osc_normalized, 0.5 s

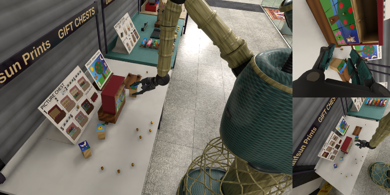R 658 -379 151, 73 -27 -63, 31 -69 66, 47. Base. Camera 621 647 987, -3 -75 -66, -100 0 5

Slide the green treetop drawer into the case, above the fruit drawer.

[0.023, -0.238, 0.002, 0.374, 0.287, -0.297, -0.08, 0.000, 0.000, 0.000]
